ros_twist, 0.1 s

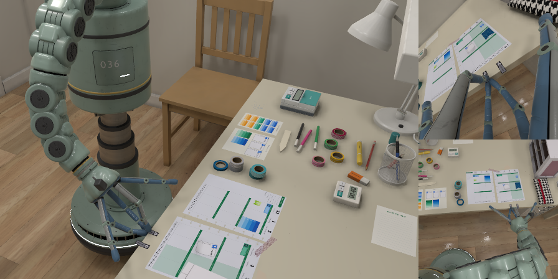R 644 -39 6, 54 54 -64, -46 -45 -77, 0, tips 0 -5 193, 138 -45 165, 4 6 194, -4 5 194, -138 -45 166. Camera 1366 -188 807, -75 32 -58, 36 93 4

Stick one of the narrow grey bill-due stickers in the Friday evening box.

twist: {linear: {x: -0.014, y: -0.011, z: 0.036}, angular: {x: 0.00, y: 0.00, z: 0.00}}
gripper: {position: 0.009}
thumb: {thumb_x: 0.000, thumb_y: 0.021, thumb_z: -0.006}
index: {index_x: -0.015, index_y: 0.002, index_z: 0.015}
middle: {middle_x: -0.011, middle_y: -0.021, middle_z: -0.006}
ring: {ring_x: 0.011, ring_y: -0.011, ring_z: -0.004}
little: {little_x: 0.054, little_y: 0.021, little_z: 0.044}
